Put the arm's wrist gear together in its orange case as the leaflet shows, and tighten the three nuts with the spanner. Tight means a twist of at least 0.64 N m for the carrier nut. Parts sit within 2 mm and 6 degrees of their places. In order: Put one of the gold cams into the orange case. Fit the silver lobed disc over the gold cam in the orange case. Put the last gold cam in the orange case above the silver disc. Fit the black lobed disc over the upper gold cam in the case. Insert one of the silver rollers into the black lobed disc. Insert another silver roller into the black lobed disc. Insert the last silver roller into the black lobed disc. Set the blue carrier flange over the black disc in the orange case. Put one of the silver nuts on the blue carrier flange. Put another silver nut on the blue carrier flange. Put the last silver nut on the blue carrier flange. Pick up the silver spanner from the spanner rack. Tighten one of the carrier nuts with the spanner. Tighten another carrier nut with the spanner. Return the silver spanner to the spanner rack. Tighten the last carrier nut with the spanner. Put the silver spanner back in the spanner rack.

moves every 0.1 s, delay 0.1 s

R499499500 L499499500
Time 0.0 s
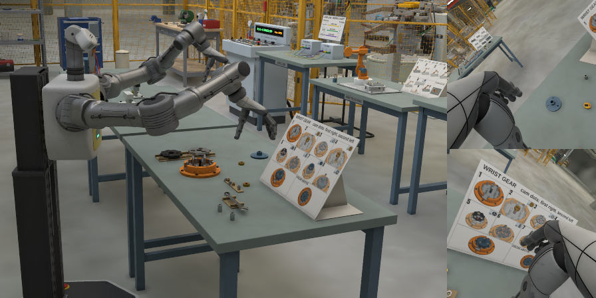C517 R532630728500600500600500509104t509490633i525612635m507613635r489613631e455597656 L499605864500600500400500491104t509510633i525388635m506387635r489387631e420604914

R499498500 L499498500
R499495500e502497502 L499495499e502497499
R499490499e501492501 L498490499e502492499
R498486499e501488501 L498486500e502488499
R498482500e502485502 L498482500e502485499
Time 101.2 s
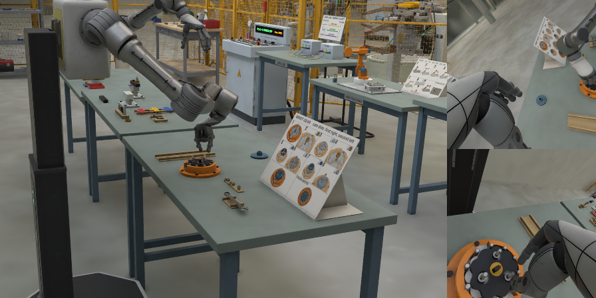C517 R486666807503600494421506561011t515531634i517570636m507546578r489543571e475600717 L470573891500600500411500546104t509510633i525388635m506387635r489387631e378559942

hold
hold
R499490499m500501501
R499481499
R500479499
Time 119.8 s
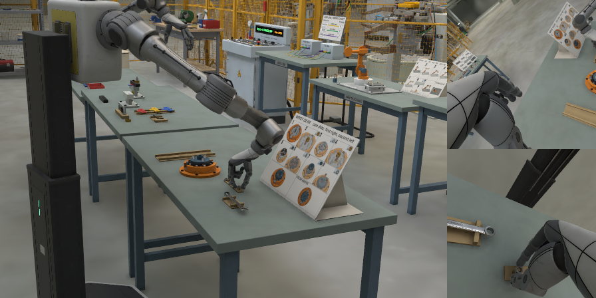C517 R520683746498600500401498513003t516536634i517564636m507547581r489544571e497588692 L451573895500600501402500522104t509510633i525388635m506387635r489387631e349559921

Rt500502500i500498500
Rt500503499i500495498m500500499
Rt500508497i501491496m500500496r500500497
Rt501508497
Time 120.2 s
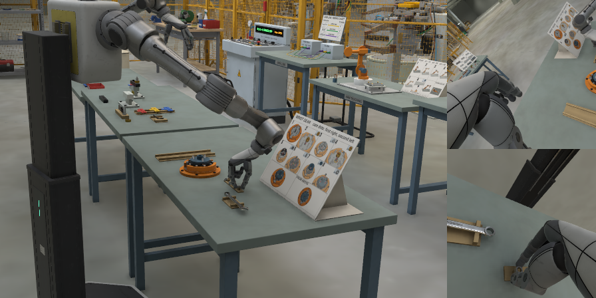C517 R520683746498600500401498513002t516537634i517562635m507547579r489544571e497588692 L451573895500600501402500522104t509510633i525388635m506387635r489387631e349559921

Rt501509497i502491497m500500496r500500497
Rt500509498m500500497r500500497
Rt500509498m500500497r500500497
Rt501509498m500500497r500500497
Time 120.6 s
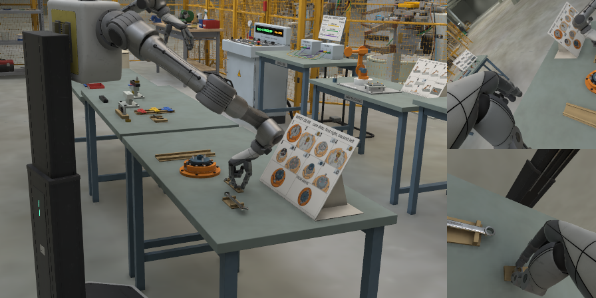C517 R520683746498600500401498513001t516537634i518562635m507547574r489544566e497588692 L451573895500600501402500522104t509510633i525388635m506387635r489387631e349559921

Rt501509498m500500497r500501497
R499494499
R499484499t501508497m500500497r500501497
R498477500500502500500
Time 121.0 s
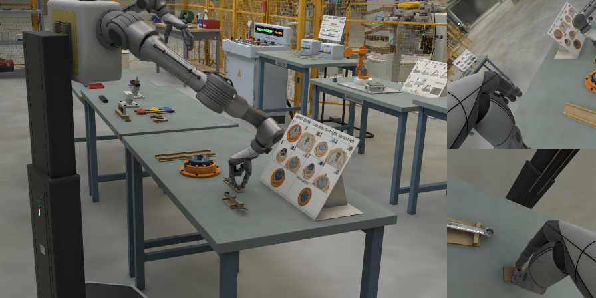C517 R520681746498600500401498513001t516538634i518562635m507547572r489545563e497586691 L451573895500600501402500522104t509510633i525388635m506387635r489387631e349559921

R497475502500504500500t501509497m500500497r500501498e504484492
R492476508500509500500
R485477518500514500500t501509498m500501498r500501499
R476480527501519500500
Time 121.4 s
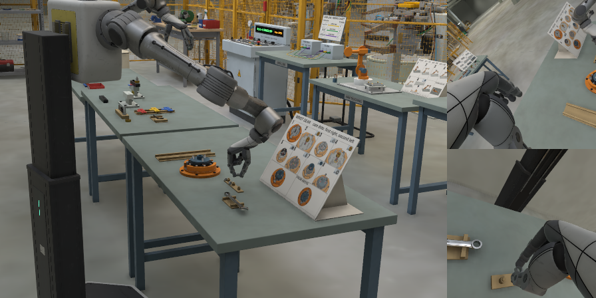C517 R517670750499600500403499526001t516537634i518562635m507548569r489546561e498580685 L451573895500600501402500522104t509510633i525388635m506387635r489387631e349559921

R470483535501523500500
R466487539501525501500
R464490541501525501500
R465493541501525500500
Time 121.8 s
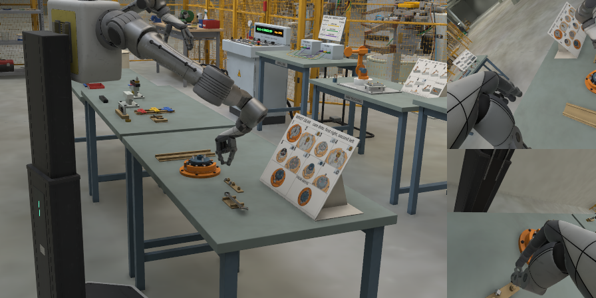C517 R504665766499600500419499558001t516537634i518562635m507548568r489546561e495580681 L451573895500600501402500522104t509510633i525388635m506387635r489387631e349559921

R465496541501525500500
R464498541501525500500
R463499542501525500500
R464501542502525499500
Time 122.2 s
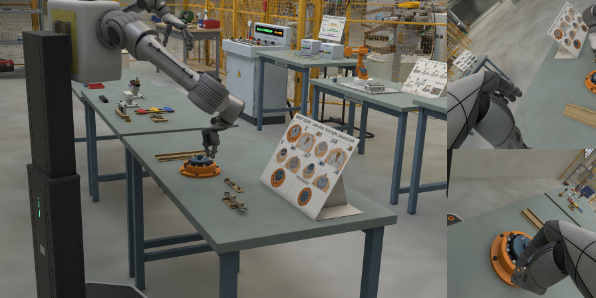C517 R489664784499600500445500584001t516538634i518562635m507548568r489546561e490589682 L451573895500600501402500522104t509510633i525388635m506387635r489387631e349559921

R464503541502525499500
R469505536502521499500
R476507528501515499500
R484509518501508499500
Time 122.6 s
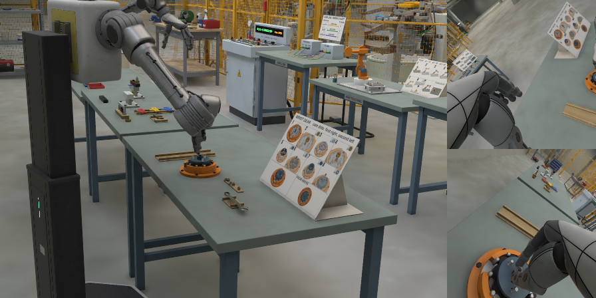C517 R476666799499600501473499596001t516538634i518562635m507548568r489546561e477608689 L450573895500600501402500522104t509510633i525388635m506387635r489387631e349559921

R493511508501503499500
R498510501
R499505499
hold
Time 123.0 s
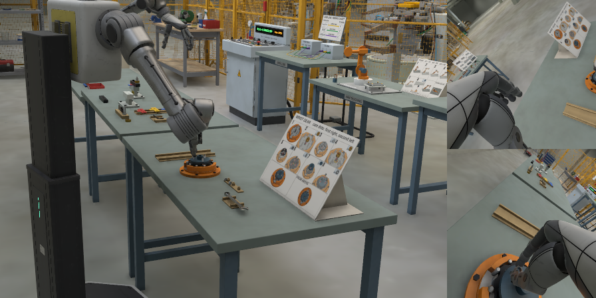C517 R475669802500600501475499597001t516538634i518562635m507548568r489546561e474612691 L451573895500600500402500522104t509510633i525388635m506387635r489387631e349559921

hold
hold
R499500499501500500500
R499501498502500500500
R499504498
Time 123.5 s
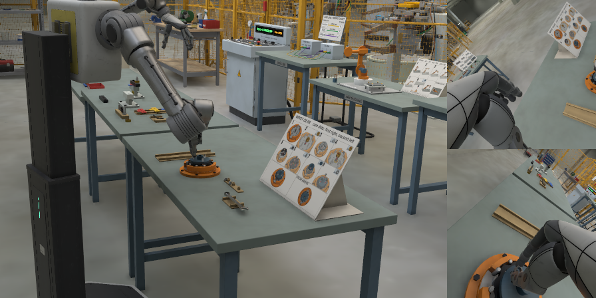C517 R475670802500600502475498597001t516538634i518562635m507548568r489546561e473612690 L450573895500600500402500522104t509510633i525388635m506387635r489387631e349559921

R499507499
R499506499
hold
hold
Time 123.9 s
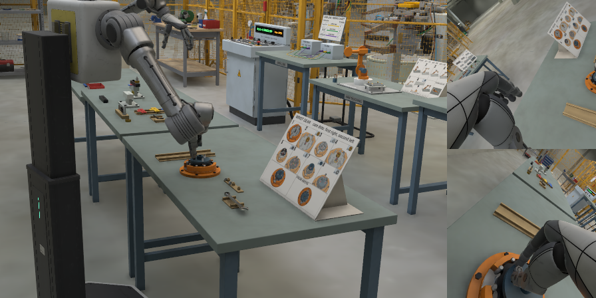C517 R475672802500600503475497597001t516538634i518562635m507548568r489546561e473613690 L450573895500600501402500522104t509510633i525388635m506387635r489387631e349559921

Rt501507498i500494498
Rt500502499i500498499
Rt500499500i500501500
hold
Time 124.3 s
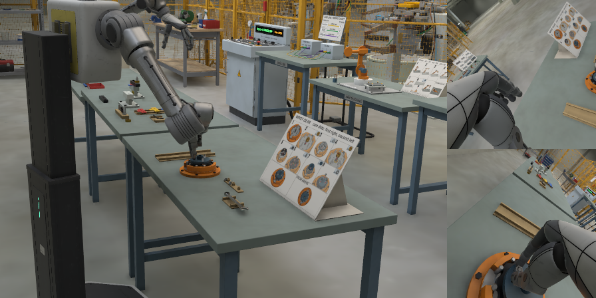C517 R475672802500600503475497597002t516537634i517563635m507548568r489546561e473613690 L450573895500600500402500522104t509510633i525388635m506387635r489387631e349559921

Rt500499500
Rt500498500i500501500
Rt499496500i500503500
Rt499494500i499505500m500500502r500499503
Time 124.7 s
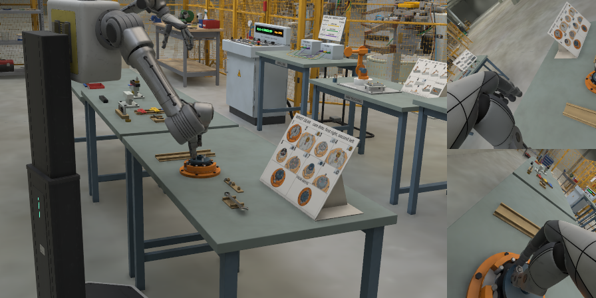C517 R475672802500600503475497597004t516536634i518565636m507548568r489546561e473613690 L450573895500600500402500522104t509510633i525388635m506387635r489387631e349559921

Rt499494500m500497505r500499506
Rt499495500m500499507r500499506
R500498500m500500504r500499506
R500494500m500500503r500499505
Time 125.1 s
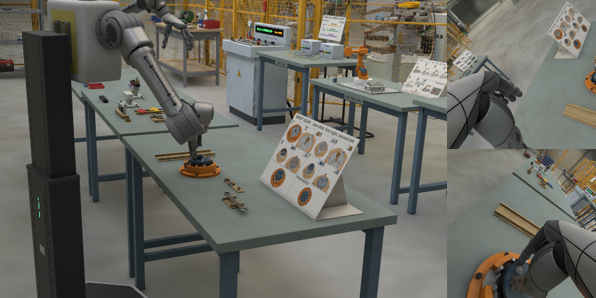C517 R475672802500600503475497597011t515531634i517569636m507546574r489545566e473613690 L450573895500600500402500522104t509510633i525388635m506387635r489387631e349559921

R499490499t500501501m499500502r500499504
R499487499
R500487499t500502500m500500502
R500491499t500502500m500500502
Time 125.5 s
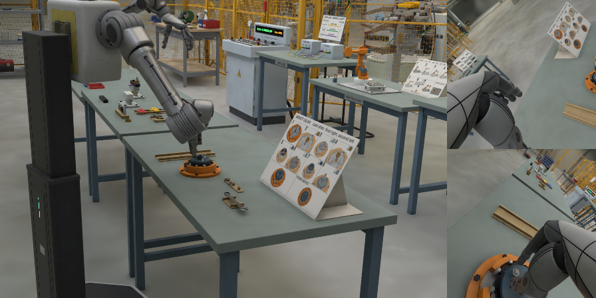C517 R475668802500600503475497597011t515531635i517569636m507547576r489544571e474611689 L451573895500600500402500522104t509510633i525388635m506387635r489387631e349559921

Rm500500502
R499499500m500500502
Rm500500502
Rm500501502
